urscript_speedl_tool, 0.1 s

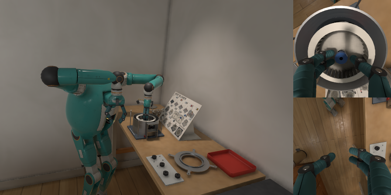R -141 389 938, 0 100 0, 97 0 26, 31, tips 0 -24 145, 12 24 146, -12 23 146. L 35 497 1290, -1 100 -1, 13 1 99, 35, tips 0 27 146, 12 -26 147, -12 -25 147. Base. Camera 615, 2 25 97, 100 -8 0

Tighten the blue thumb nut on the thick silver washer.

speedl(in_tool([0.000, 0.000, 0.000, 0.00, 0.00, 0.00]), a=5) # right
rq_move(192) # right
set_thumb([0.000, 0.000, 0.000]) # right
set_index([0.000, 0.000, 0.000]) # right
set_middle([0.000, 0.000, 0.000]) # right
speedl(in_tool([0.009, 0.003, 0.000, -0.01, 0.07, -2.09]), a=5) # left
rq_move(184) # left
set_thumb([0.000, 0.000, 0.000]) # left
set_index([0.000, 0.000, 0.000]) # left
set_middle([0.000, 0.000, 0.000]) # left
set_base([0.000, 0.000, 0.00])
